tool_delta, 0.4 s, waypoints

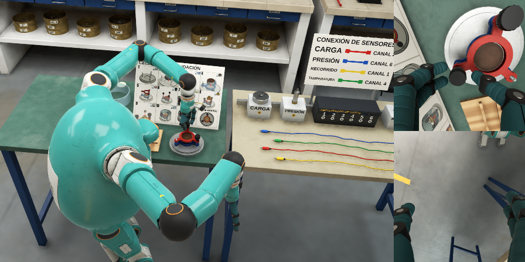R 144 1098 838, 0 100 0, -42 0 91, 126, tips 0 -75 146, 12 74 147, -12 74 147. L 5 1175 1377, 2 100 1, -41 1 -91, 33, tips 0 26 145, 12 -25 147, -12 -24 146. Base. Camera 1260, 3 66 75, 100 -4 0

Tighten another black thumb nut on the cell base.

R500499501i500500500m500500500 L502499500501499402501t500500500m500499500 B500500500
